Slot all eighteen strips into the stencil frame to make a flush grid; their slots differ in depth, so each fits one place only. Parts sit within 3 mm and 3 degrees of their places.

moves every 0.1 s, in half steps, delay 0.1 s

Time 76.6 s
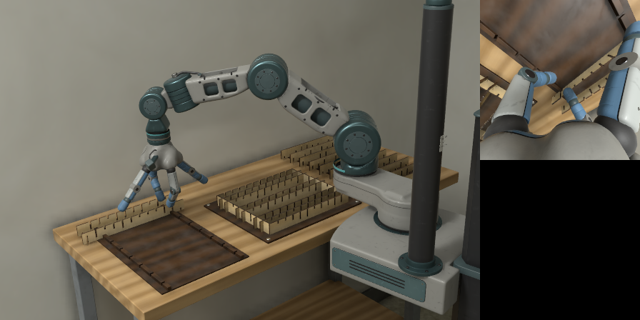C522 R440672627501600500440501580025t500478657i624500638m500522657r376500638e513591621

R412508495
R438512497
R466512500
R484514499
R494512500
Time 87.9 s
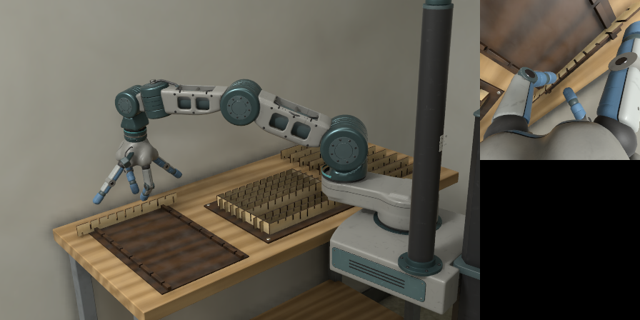C522 R423673641495600507440491579025t500478657i624500638m500522657r376500638e496607618

R496510501
R499508504
R500506503
hold
hold
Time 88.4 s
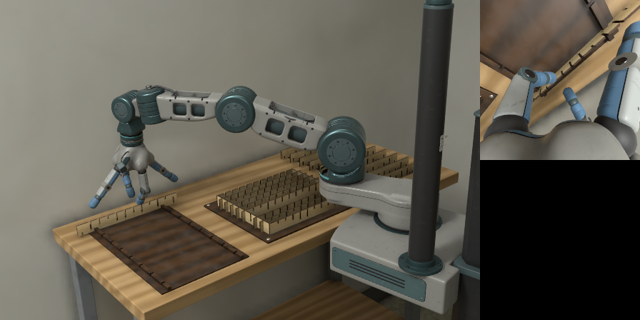C522 R421676641494599508440490579025t500478657i624500638m500522657r376500638e494610617

hold
R501510499t500505500m500495500
R501522499
R501528501t500505500m500495500e501516510
R500528503t500505500m500495500
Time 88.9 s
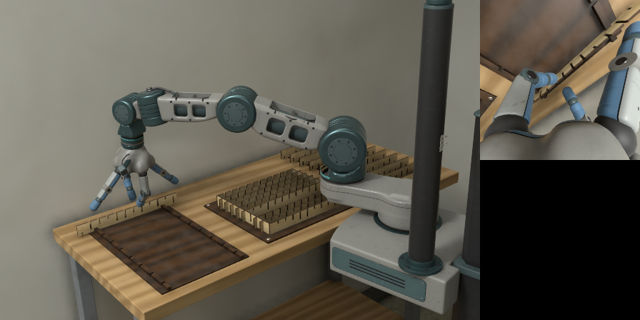C522 R422678641494599508440490579019t500481657i624500638m500519658r376500638e495610618

R499520501t500505500m500495500
R500514500t500505500m500495500
Rt500505500m500495500
Rt500505500m500495500
Rt500505500m500495500
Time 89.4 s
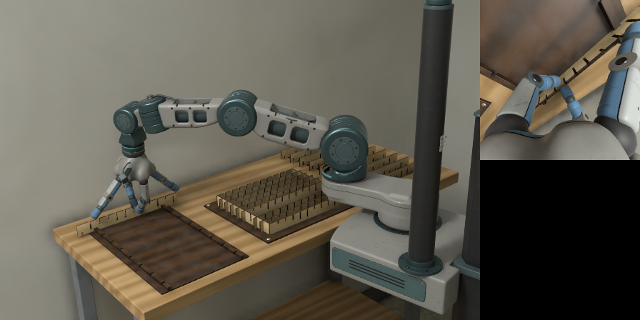C522 R422683641494599508440490579004t500489658i624500638m500512658r376500638e495613619

R500498500t500505497m500492496
R500488500t500516489i497500502m500475482r503500502
R500474500t500526480i494500505m500461467r506500505
R500460500t500529477i493500506m500459462r507500506
R503452500t500528478i493500505r507500505
